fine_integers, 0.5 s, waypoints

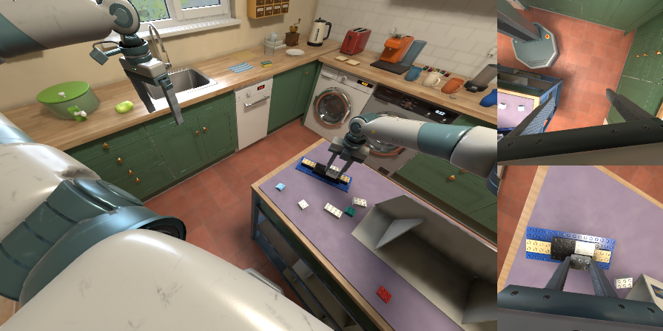R 710 -58 932, 0 0 -100, -4 -100 0, 46. L 400 544 1204, 0 0 -100, 0 100 0, 128. Base. Camera 121 42 1535, 54 32 -78, 51 -86 0
70950,-5823,93211,31407,-693,56,4637,39985,54358,120412,21,-31399,34,12800,0,0,0

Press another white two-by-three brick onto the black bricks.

70923,-6076,93186,31394,-828,28,3639,39994,54345,120408,23,-31398,14,12800,-4,-8,3
